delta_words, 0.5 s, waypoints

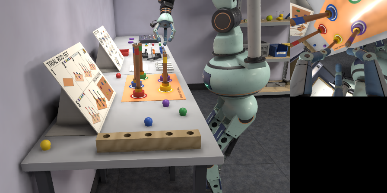R 96 208 1388, -9 84 -53, 91 28 29, 48, tips 0 -32 147, 28 16 147, -28 16 147. Base. Camera 433, -1 35 94, 100 4 0

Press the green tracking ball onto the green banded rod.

R right 2 up 41 near 104 tipaway 7 ccw 13 tipleft 6 close 1t500500500i499500500m500500500 B500500500
